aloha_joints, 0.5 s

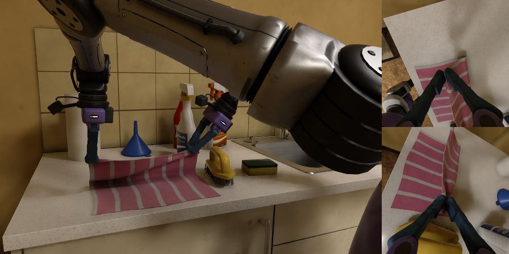R joints 93 -11 -94 52 -75 50 -32, 567 226 99, 17 60 -78, 98 -4 18, 2. L joints -50 134 28 74 122 -71 99, 553 488 99, 2 6 -100, 100 3 3, 2. Torso joints 232. Camera -151 501 287, 92 -35 -17, -35 -94 1
[-0.872, 2.333, 0.486, 1.283, 2.128, -1.235, 1.734, 0.02, 1.620, -0.196, -1.649, 0.910, -1.317, 0.871, -0.557, 0.02, 0.232]

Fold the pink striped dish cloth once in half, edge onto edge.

[-0.712, 2.158, 0.367, 1.586, 2.015, -1.172, 1.850, 0.00, 1.656, -0.244, -1.717, 1.008, -1.295, 1.053, -0.411, 0.00, 0.231]
